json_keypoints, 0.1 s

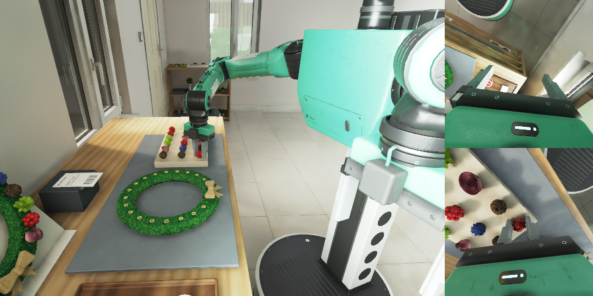R 450 -294 49, 0 0 -100, -62 79 0, 28. L 417 401 253, 0 0 -100, 0 100 0, 110. Base. Camera 677 544 485, -32 -84 -43, -94 35 1
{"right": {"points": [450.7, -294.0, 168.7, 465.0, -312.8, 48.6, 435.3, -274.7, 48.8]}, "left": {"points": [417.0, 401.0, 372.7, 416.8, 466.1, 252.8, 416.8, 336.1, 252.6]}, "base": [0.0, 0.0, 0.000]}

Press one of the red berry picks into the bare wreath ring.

{"right": {"points": [450.0, -294.2, 168.9, 455.7, -301.9, 48.9, 443.3, -286.1, 49.0]}, "left": {"points": [417.0, 401.0, 372.7, 416.7, 466.1, 252.8, 416.7, 336.1, 252.7]}, "base": [0.2, 0.0, 0.000]}
